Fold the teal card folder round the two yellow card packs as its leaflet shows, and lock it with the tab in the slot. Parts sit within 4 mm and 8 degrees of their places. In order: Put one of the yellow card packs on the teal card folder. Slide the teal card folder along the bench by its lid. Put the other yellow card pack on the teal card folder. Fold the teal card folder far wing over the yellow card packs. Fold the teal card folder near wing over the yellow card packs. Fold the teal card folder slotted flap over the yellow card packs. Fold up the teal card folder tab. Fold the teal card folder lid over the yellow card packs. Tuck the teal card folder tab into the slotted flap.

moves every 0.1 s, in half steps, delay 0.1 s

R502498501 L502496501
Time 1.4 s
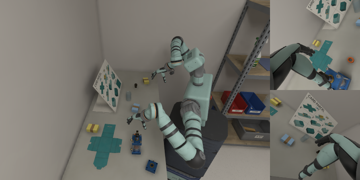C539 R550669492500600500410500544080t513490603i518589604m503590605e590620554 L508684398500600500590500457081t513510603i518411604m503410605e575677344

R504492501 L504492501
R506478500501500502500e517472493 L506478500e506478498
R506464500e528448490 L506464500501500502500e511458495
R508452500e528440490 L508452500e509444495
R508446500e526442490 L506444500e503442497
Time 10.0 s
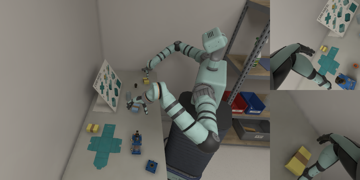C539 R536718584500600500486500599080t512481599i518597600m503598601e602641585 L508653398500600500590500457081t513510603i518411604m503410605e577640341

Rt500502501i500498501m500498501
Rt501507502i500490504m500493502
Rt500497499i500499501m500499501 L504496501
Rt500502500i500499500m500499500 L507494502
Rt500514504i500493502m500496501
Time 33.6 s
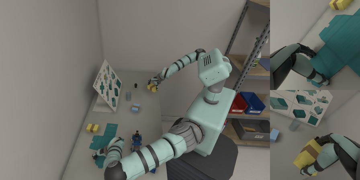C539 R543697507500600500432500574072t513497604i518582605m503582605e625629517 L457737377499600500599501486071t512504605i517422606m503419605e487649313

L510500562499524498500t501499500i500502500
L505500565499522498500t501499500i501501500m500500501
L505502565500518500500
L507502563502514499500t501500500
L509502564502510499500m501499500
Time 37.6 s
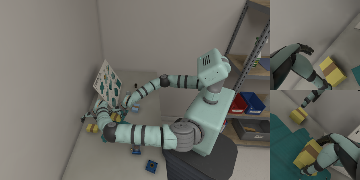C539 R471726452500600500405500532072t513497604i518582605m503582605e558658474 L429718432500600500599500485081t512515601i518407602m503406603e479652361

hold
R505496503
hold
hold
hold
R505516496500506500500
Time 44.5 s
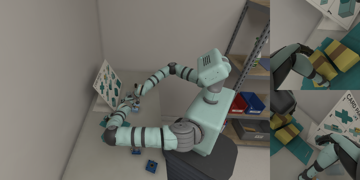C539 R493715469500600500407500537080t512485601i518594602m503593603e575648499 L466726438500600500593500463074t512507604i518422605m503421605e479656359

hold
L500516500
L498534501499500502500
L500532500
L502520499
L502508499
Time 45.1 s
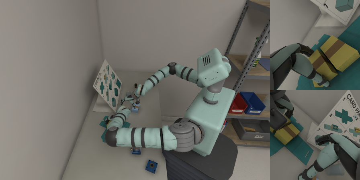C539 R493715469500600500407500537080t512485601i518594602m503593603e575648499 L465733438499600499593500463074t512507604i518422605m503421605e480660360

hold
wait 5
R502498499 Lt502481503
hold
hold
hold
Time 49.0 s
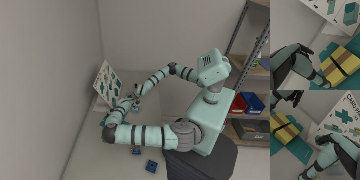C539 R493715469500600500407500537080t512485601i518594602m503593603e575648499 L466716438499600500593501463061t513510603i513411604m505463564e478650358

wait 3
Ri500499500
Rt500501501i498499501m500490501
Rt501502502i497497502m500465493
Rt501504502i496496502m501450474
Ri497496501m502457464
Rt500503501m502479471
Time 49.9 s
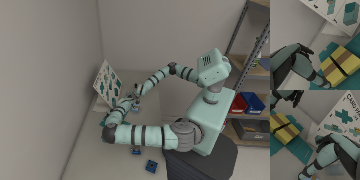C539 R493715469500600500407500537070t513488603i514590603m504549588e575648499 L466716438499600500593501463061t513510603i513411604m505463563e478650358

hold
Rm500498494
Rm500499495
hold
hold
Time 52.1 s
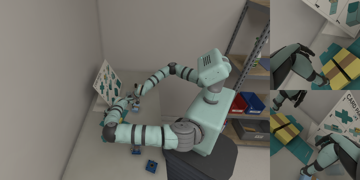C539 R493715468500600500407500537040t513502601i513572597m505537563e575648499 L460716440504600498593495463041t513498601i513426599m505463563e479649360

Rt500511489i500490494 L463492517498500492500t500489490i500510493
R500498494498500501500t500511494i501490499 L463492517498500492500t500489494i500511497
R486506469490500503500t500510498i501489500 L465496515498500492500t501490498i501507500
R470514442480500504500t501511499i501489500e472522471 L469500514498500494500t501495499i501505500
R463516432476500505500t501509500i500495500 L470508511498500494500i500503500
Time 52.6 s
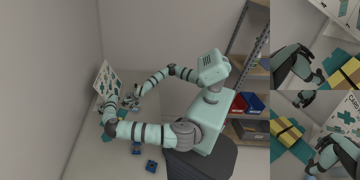C539 R489717462498600492407501537015t514518591i514557592m505537563e572650496 L450715445513599495592486464019t514483591i514439592m505463563e480651367

R461516428476500505500i501495500 L474516510498500494500
R462518430477500507500t500505500 L482518510t500499500
R464518431477500507500t500497499i501497499 L489520505500500500500t499501500
R468522435477502507500t500504497i501491496m500500498 L494524502500500500500t500498500i501504499m500500499
R472524442481502506500t501501500i499500500m500500499 L499524502i500501500
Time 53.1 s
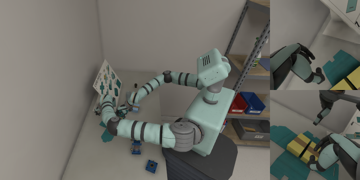C539 R478722442494595471407505537006t514524590i515550591m505537562e564660484 L444722447516598494592482464017t514482590i514442592m505463563e482656372

R485530465489500503500t500502501i499502501m500500501 L501524502i500502499
R497532489t500501500i500501500m500500501 L500524500i500498500
R501520498t500501500i500502500 L500524500
L502522501
R504498501 L502522501
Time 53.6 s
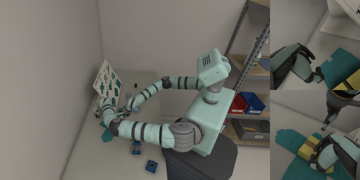C539 R475729437493594466407506536004t515527590i515551591m505536562e563666480 L444729448516598494592483464015t514480590i514441591m505463562e484659374

Ri500501501 L502524499
L500524500
L500522500
L502510499
L504500499
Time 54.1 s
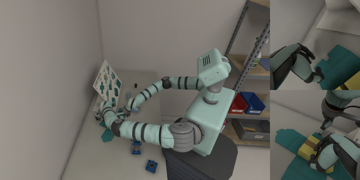C539 R475729437492594466407505536004t515527590i515552592m505536562e563666480 L443736448516598494592483464015t514480590i514441591m505463562e486664377

hold
hold
R502506501 L500506500
R503518503e500506494 L500516500
R505520503 L502516499
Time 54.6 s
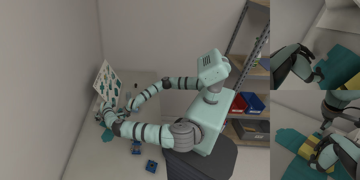C539 R475731438492594466407506536004t515527590i515552592m505536562e563667479 L443738448516598494592483464015t514480590i514441591m505463562e486665377

R504516501 L504512499500500500500
R504508501 L510504497
R504506499i499500501 L513500496
L513500494
Ri499500502 L511500495i499500501e498494499
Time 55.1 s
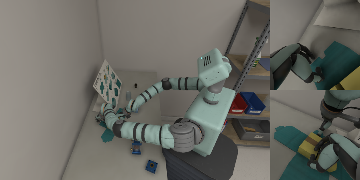C539 R475733438492594466407505536004t515527590i515552590m505536562e563668478 L444740447516599494592483464015t514480590i514441591m505463562e487666377

R504506501 L508498498e499494502
hold
Ri499501503 L506496498
L506492498
Ri499502503 L504488499
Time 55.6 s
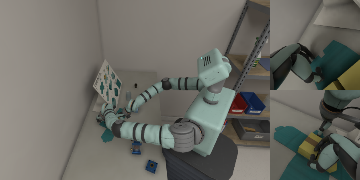C539 R475733438492594466407505536004t515527590i515551590m505536562e563668478 L445740447516599494592483464016t514480590i514440592m505463562e486665376

L504484499i500502500
Ri499503503 L506480498
L506480498i500503499
Ri498503504 L508480498
L508480498
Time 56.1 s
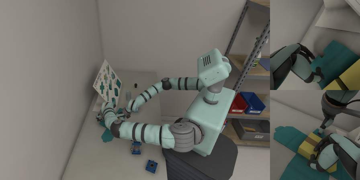C539 R475733438492594467407505536004t515527590i515551591m505536562e563668478 L446736446516599494592483464016t514480590i514439593m505463562e485663375

Ri498504504 L510480497i501504498
L512480498
Ri498505504 L514478498i501505498
L515478495
L517480495
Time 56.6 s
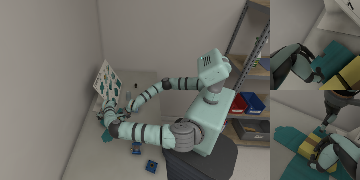C539 R475733438492594467407505536003t515527590i515550591m505536562e563668479 L448731446516599494592483464016t514480590i514440591m505463562e483660372

L515482495
Ri498506503 L501488502
L481492508i500499501
L472506511
L474520510i499498501
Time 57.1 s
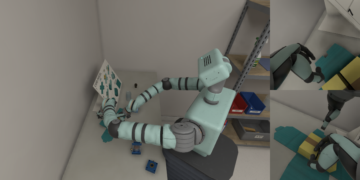C539 R475733438491594467407504536004t515527590i515552591m505536562e563668478 L447728446516598494592482464014t514480590i515443591m505463562e482658371

Ri498505504 L481528508
L489528505
Ri498506504 L496518501
hold
hold
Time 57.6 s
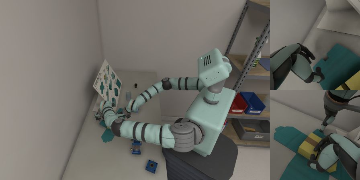C539 R475733438491594467407504536004t515527590i515551591m505536562e563668478 L443735447516598494591482464015t514480590i514442592m505463562e486663376

hold
L504516501
L506532500
R502510501 L511522497
L515504493
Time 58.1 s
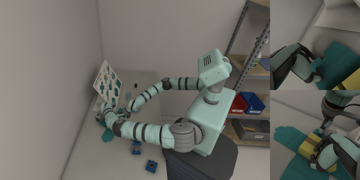C539 R475733438491594466407504536004t515527590i515551591m505536562e563668478 L444739447516598494592482464015t514480590i514442592m505463562e487665377

Ri498507504 L513490494
L508484498
L506480498
L508478498
L510478497e492482494
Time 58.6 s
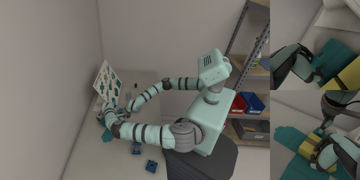C539 R475733438491594467407504536004t515527590i515551591m505536562e563668478 L447736446516599494592483464015t514480590i514441592m505463562e485664374

Ri498508504 L511478497
L513476496504498499500
L513476494510498497500
L517480493511498495500i500500499
L520482490511498495500
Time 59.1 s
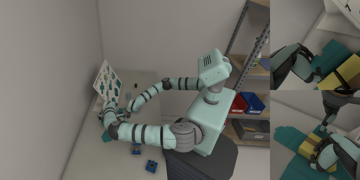C539 R475733438491594467407504536004t515527590i515551591m505536562e563668478 L450730445517599499592484464015t514480590i514441592m505463562e482660369

L524484489511498497500
Ri498508505 L525486486511498497500
L527490486510498497500i500501500
L528492483510500497500
L528492483511506495500
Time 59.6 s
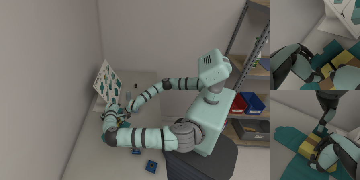C539 R475733438491594467407504536004t515527590i515551591m505536562e563668478 L457727442520598509592485464016t514480590i514440591m505463562e480658359

Ri498509505 L526496482511514495500m501500501
L521500481511522497500
L517502480511526495500i500502500
L513506481510530493500
L509510483508530493500
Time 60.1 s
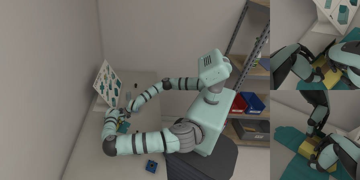C539 R475733438491594467407504536004t515527590i515551591m505536562e563668478 L463727437526595515583486446016t514480590i514440592m506463563e479658348

L507512488505530496500
Ri497509505 L505514490501532498500
L505514494500532500500e499500504
L501512498500532500500
L499512498500532500500
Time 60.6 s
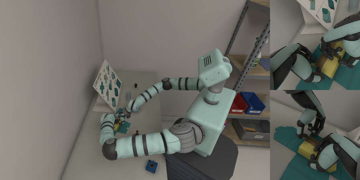C539 R475733438491594467407504536004t515527590i515552592m505536562e563668478 L464730433532594509563486424015t514480590i514442591m506463563e479659344

R506508500500500500500 L495510497500532500500
R519494492508500506500 L495508497500532500500
R531482486516500512500 L496506499500530500500i500499501
R542488481521502513500 L499506498498518499500i500497502
R546496478524502509500i501496498 L501506498i499496503
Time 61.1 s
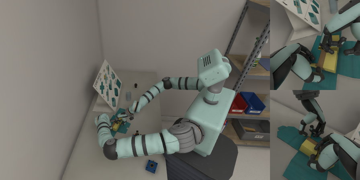C539 R480731436485596475407495536008t515527590i513560596m505536562e565668481 L463732433534594501539487409013t514480590i515445589m506463563e480663346

R547504475526502509500i501493496e503512495 Li499494503
R546510478526502511500i502493496 Li498494503
R537520483522502510500 Li498493504
R530528489516502510500 Li498493504
R519518494i500499499 Li498492504
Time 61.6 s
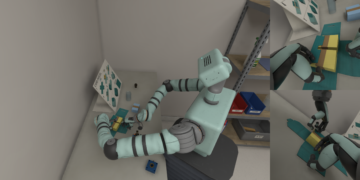C539 R490734431476597497409478536005t515527590i515553592m505536562e567674481 L463732433534594500538487408014t514480590i515444590m506463563e480663347

Li498492504
R500500500500500500500 Li498491504
hold
Li498490505
R502508501
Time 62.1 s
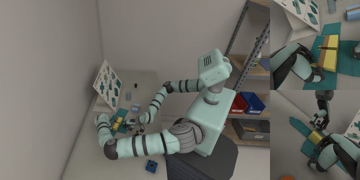C539 R492736430474596499410476535004t515527590i515552591m505536562e568677480 L463732433534594500538487408014t514480590i515444590m506463563e480663347

R502520501 L500508500i498489505
R501520502501500502500 L499508502
R499514502 Li497489504
R495508504e494496495 Li497488504
R493504504
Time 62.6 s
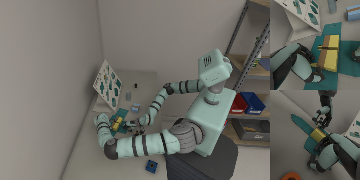C539 R492740430473596499410475535005t514527590i515552591m505536562e568679478 L462732433534594501538487409015t514480590i514443591m506463563e480663347

R491504505 L502510501
R489504505500500500500
R491502505
Rt500501501 L502510501498500499500i497488504
R497500505
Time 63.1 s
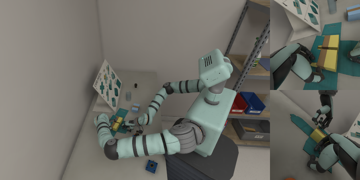C539 R490740431474597499410476535006t514526590i515552591m505536562e567677478 L462732433533594501538487409015t514480590i514442591m506463563e480663347

R497496505
R497492503
R497486503t501503499
R497482503t501504499
R497482503
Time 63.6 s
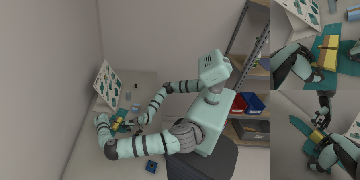C539 R489738431473596499410475535007t515525592i515552591m505536562e567676478 L462732433533594501538488409016t514480590i514441591m506463563e480663347

R495482504t501505498
R493480504 Li498490504
R491478505
R491480505t501505498 Li498491504
R490480507
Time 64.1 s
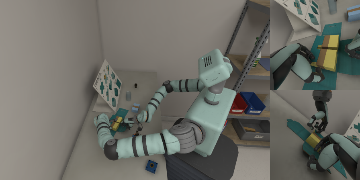C539 R488733432473596499410475535006t515526591i515552591m505536562e566675479 L462731433533594501539488409016t514480590i514440592m506463563e480663347

R486478508t501505498e492480500
R484480509 Li498492504
R486482508
R504486505t500504499
R522492504t500502500 Li498492504
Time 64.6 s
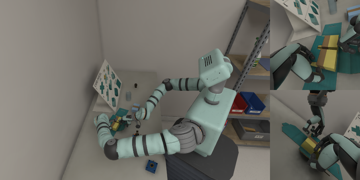C539 R485729433473596499410475535002t515530589i515552591m505536562e565671480 L462731433533594501539488409016t514480590i514440592m506463563e480663347

R535506510t500498501 Li498492504
R540520521t500497501
R535528531e523510527
R524532532
R515520521t500499500
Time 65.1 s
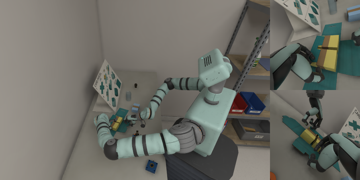C539 R494733438473596499410475535003t515528590i515552591m505536562e570673486 L462731433533594501539488409016t514480590i514441592m506463563e480663347

Li498493504
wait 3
Li498493503
R499500502
hold
R501498502
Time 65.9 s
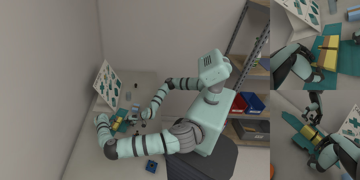C539 R495735440473596499410475535004t515528590i515552591m505536562e572674487 L462731433533594501539488409015t514480590i514441592m506463563e480663347

hold
hold
R497514505 L504510501
R494526506500502500500
R489516505 L504508499
R487500506
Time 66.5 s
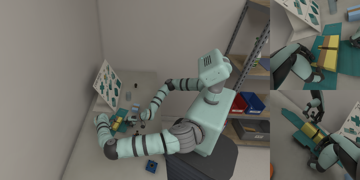C539 R493739441474596499410476536004t515527590i515552591m505536562e572676486 L462731433534594501538487409016t514480590i514441592m506463563e480663347

R489490505 Li499494502
R491484505t500501500
R493482504
R493480504e492482502 L504508501
R491478505
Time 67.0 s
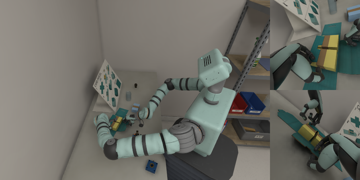C539 R491736442473596499410475536005t515526590i515552591m505536562e571674486 L462731433534594501538487409016t514480590i514441591m506463563e480663347

R491478505t499501500 Li499495503
R493480504494498502500
R494482506489498503500
R488482508487498504500t500502500
R482482510487496504500
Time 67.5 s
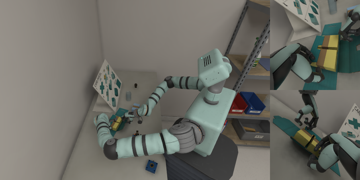C539 R488731443472596494410476536005t514526591i515552591m505536562e571671488 L462731433534594501538487409016t514480590i514441591m506463563e480663347

R478484511486496502500
R475486514486496502500 Li499495503
R473490514486496502500
R473492514484498501500e494486500
R472494513483498499500
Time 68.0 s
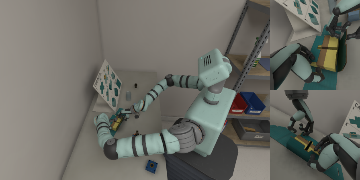C539 R481728446470593478409480536004t514527591i515552591m505536562e570667490 L462731433534594501538487409016t514480590i514441592m506463563e480663347

R474496512485498498500t500501499 Li499496503
R477500513485498498500
R479502513483498499500t501502499
R482508510483498499500
R484512509485498498500
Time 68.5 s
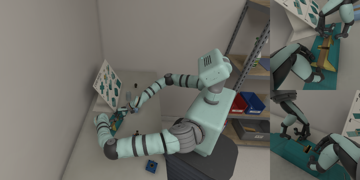C539 R475727448473590465408486537008t514524591i515552591m505537563e569665489 L462731433534594501538487409016t514480590i514441592m506463563e480663347

R487514506t501505498
R491512505498500499500t501505498 L506508498498498499500i499496502
R495512504t500504498 L508508500498486499500
R497512503 L508508500499472496500
R500510500499500498500t499501500 L510508499500466494500
